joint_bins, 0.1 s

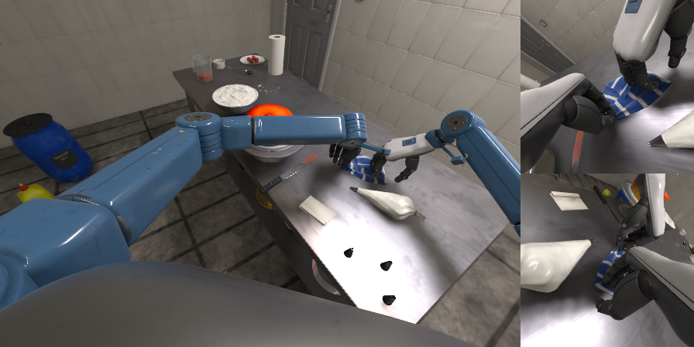R joints 49 43 -39 78 83 -85 -60, 782 -358 26, 0 -12 -99, 18 98 -12, 45, tips 21 33 176, 30 99 178, 6 99 178, -18 100 173, -39 103 155. L joints 74 7 -87 81 41 -69 63, 800 -183 38, 0 0 -100, -96 28 0, 0, tips 22 -58 177, 30 -75 179, 6 -70 178, -18 -70 173, -39 -73 155. Torso joints 381. Camera 136 15 652, 65 16 -75, 23 -97 0

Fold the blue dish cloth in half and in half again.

128 129 129 127 129 128 126 84 128 128 128 128 128 128 128 128 128 128 128 128 128 128 128 128 128 128 128 128 128 128 0 128 128 128 128 128 128 128 128 128 128 128 128 128 128 128 128
